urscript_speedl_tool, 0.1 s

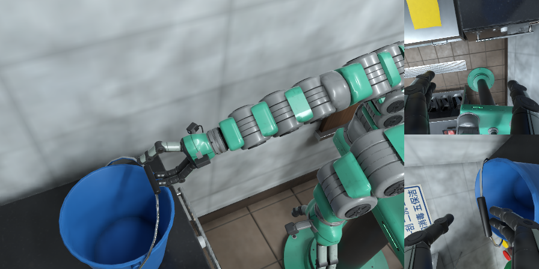R -86 732 467, -89 37 -25, 39 92 -1, 64, tips 0 -41 146, 12 40 146, -12 40 146. L 264 788 320, 0 100 0, -23 0 97, 126, tips 0 75 145, 12 -74 147, -12 -74 147. Camera 1949, 3 79 62, 100 -4 0

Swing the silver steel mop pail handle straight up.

speedl(in_tool([-0.039, -0.135, 0.076, 0.12, 0.03, -0.04]), a=5) # right
rq_move(126) # right
set_thumb([0.000, 0.000, 0.000]) # right
set_index([0.000, 0.000, 0.000]) # right
set_middle([0.000, 0.000, 0.000]) # right
speedl(in_tool([0.000, 0.001, 0.000, 0.00, 0.00, 0.00]), a=5) # left
rq_move(0) # left
set_thumb([0.000, 0.000, 0.000]) # left
set_index([0.000, 0.000, 0.000]) # left
set_middle([0.000, 0.000, 0.000]) # left
